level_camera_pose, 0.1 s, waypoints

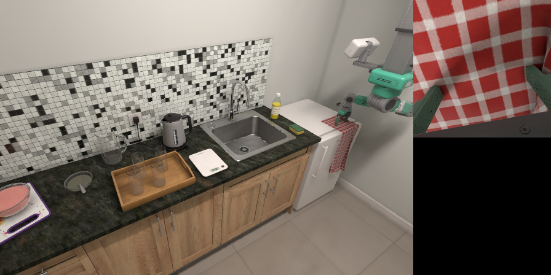R 1123 973 1631, 0 100 0, 87 0 49, 110. Base. Camera 1837, 0 57 82, 100 1 0
R781743658500600500587500549110 B500500500

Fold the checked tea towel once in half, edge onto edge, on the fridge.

R781744657501600500587500549110
